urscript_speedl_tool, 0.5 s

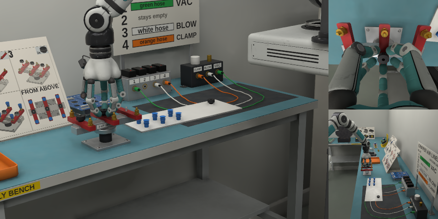R -179 419 1466, 0 100 0, 97 0 -26, 31, tips 0 -24 147, 22 -7 147, 14 19 147, -14 19 147, -22 -7 146. Camera 1399, -1 28 96, 100 3 0

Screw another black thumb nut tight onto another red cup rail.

speedl(in_tool([0.000, 0.001, 0.000, -0.01, 0.00, 0.67]), a=5)
rq_move(244)
set_thumb([0.000, 0.018, 0.000])
set_index([-0.006, 0.003, 0.001])
set_middle([-0.007, -0.007, 0.001])
set_ring([0.012, -0.016, 0.000])
set_little([0.014, 0.002, 0.002])
